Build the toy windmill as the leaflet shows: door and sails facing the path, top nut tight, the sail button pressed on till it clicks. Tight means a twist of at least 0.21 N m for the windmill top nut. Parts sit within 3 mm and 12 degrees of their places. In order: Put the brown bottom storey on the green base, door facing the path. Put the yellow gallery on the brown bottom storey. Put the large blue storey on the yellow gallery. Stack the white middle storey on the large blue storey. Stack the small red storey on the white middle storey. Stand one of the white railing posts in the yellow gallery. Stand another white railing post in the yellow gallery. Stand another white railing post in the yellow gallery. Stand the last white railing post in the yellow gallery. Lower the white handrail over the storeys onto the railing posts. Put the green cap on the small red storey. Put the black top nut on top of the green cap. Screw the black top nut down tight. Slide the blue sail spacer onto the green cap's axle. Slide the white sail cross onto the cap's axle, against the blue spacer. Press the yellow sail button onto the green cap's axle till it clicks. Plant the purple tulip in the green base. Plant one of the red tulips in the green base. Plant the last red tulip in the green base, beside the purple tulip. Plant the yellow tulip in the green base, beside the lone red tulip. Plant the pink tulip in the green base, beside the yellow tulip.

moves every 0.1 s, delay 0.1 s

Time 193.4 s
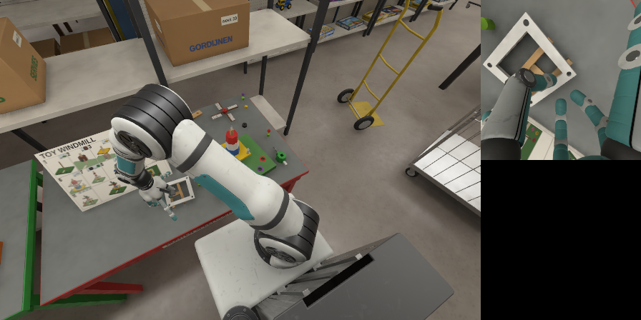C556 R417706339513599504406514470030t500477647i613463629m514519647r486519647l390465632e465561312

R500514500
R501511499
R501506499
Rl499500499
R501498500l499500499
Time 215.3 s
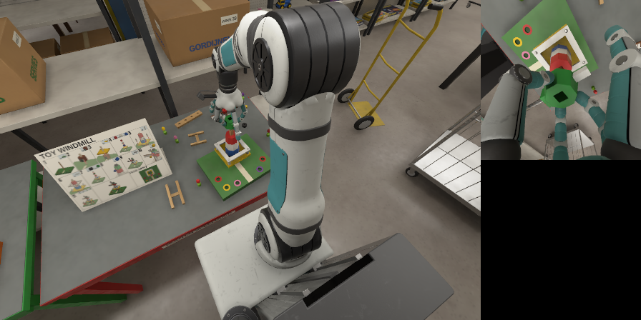C556 R490644397500600501580499561043t500471646i589471645m517524647r482524647l406470644e518533311

R503511500
R503513500
R502511499
R501506499
R501501499
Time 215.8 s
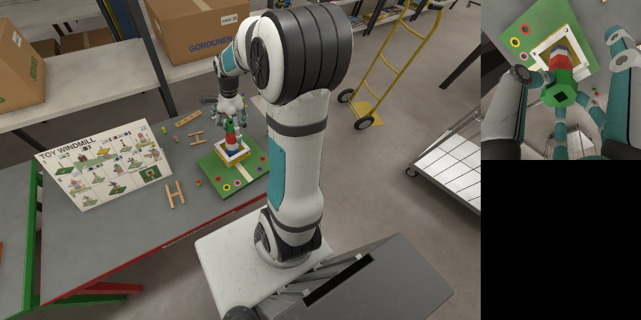C556 R491650397500600501580499561043t500471646i589471645m517524647r482524647l406470644e518534313

hold
hold
R501502499500500499500
R501505499
R501507499
R501508499
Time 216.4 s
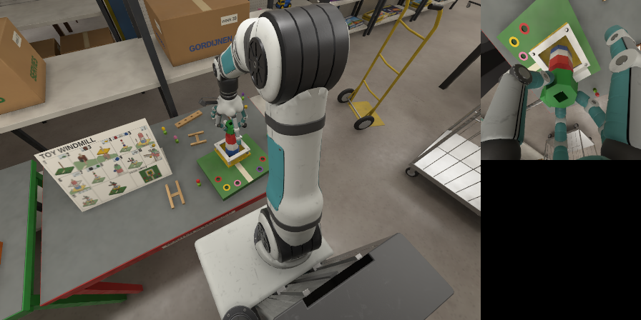C556 R491651397501600501579498561043t500471646i589471645m517524647r482524647l406470644e517534314

R501509499
R501511500
R501511500
R501510499
R501505499
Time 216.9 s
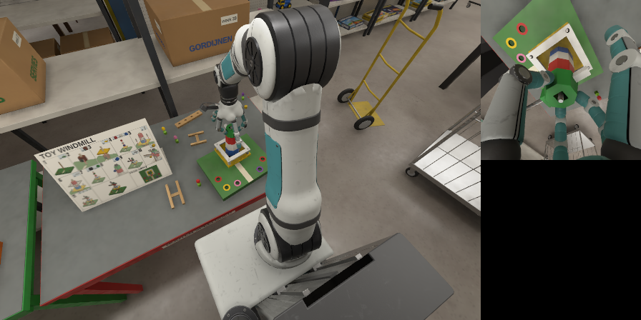C556 R491657397501600501579499561043t500471646i589471645m517524647r482524647l406470644e516536317

hold
hold
R501499500500499500500
R501500500500498500500t500508497m495493496r505495497
Rt500503499m498498499r502498499
Rt500499500m500501500r500501500
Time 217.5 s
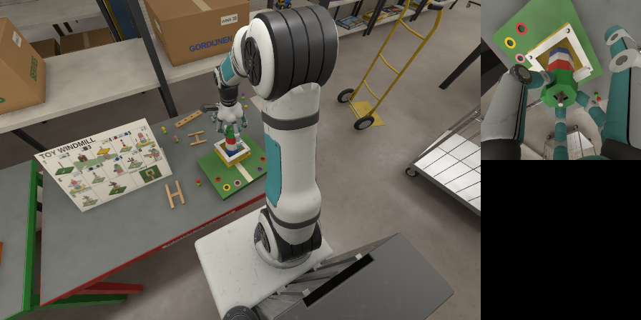C556 R491659397501600501579498562043t500471646i589471645m517524647r482524647l406470644e516536318

R501499499
Rt500499500m500501500r500501500
Rt500499500m501501500r499501500
Rt500497500i502499499m502503500r498502500l499500499
Rt500494500i509497495m504505500r496505500l493498495
Rt500492500i513496493m505506500r496506500l489496492
Ri513496492l487496491
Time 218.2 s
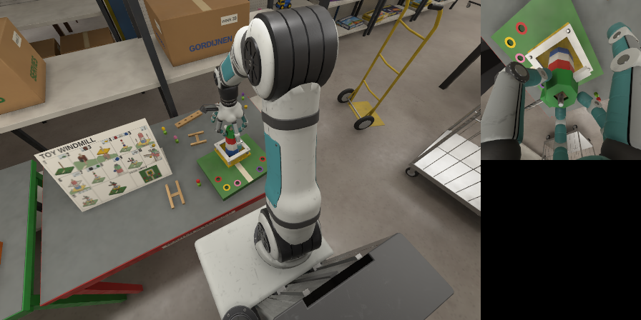C556 R491658397501600501578498562055t500465647i594469642m521529647r479529647l403469641e516536318

Ri511496492l489496492
Ri510497492l492497493
Rl495498496
Ri505498496
Ri503499498l497499497
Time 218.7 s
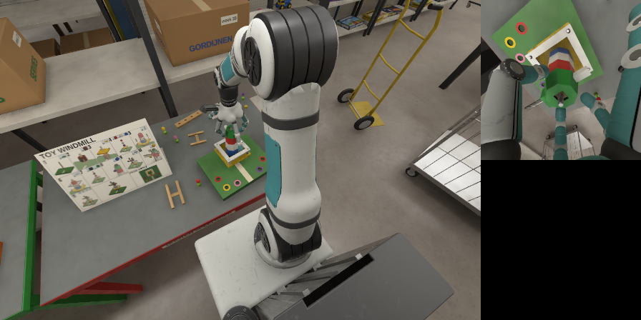C556 R491658397501600501578498562064t500460647i610465631m524533647r476532647l389464631e516536318

Ri502499498
Rl499500499
R501498499
R501493499
R501488499i502499498
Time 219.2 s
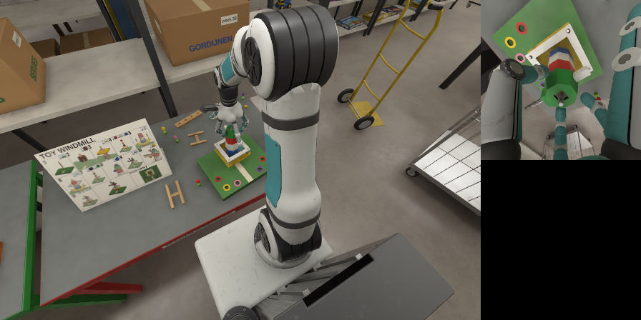C556 R491658396501600501578498562064t500460647i609464633m524533647r476532647l387463629e516536318

R501482499i502499498
R501479499
R501481499i504499496
R501486499
R501493499i503499498
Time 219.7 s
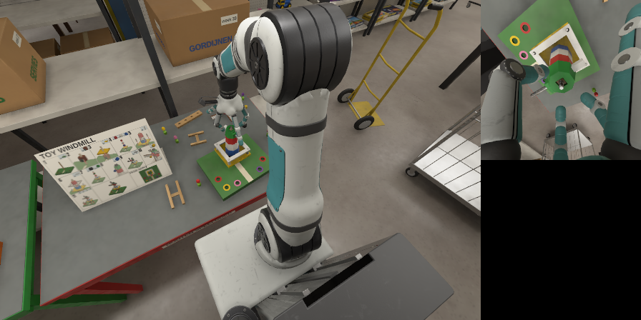C556 R491649396501600501578498562064t500460647i609464633m524533647r476532647l387463629e517534313

R501497499
Ri504499496
hold
Rt500499500
Rt500492503i497501503m504506502r496506502l504501504
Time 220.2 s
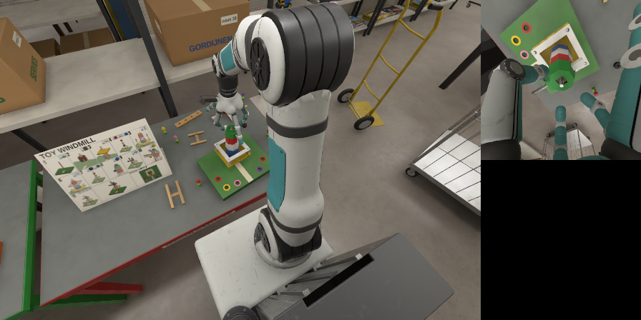C556 R491648396501600501578498562064t500460647i612463629m524533647r476532647l387463629e518534313

Rt500477505i488504510m514519504r486519504l512504510
Rt500461502i479507515m523531502r477532502l521507515
Rt500462497i477507513m524533497r476533497l523507513
Ri484505508r484523495l516505508
Rt500486496
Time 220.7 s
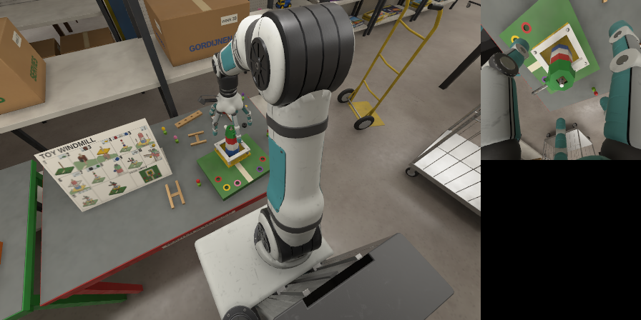C556 R491648396501600501578498562148t500418649i591470644m548566649r452566649l410471645e518533312

hold
Rt500497499
R501499500t500506501i497501501m500499500r501499500l503501501
R502498504500499500500t500512500i494502500m497496499r503495500l506502500
R503498510t500512500i491503500m495494499r505493500l508503500
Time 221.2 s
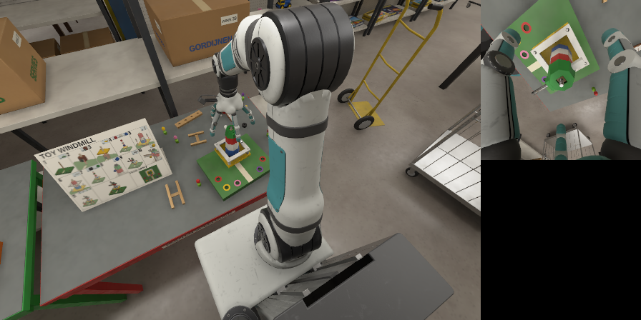C556 R491648397501600501578498562158t500413647i585472646m552571647r448572647l415472647e518534313

R505496517499498500500t500509500i490503500m494493500r505492500l509503500
R506495522498497501500t500506500i490503500m494492500r506492500l509503500
R506495528498495501500t500505500i490503500m494492500r506492500l510503500
R505497532498494501500t500504500i490504500m494491500r506491500l510503500
R505501534499494502500t500505500i490504500m494491500r506491500l511504500
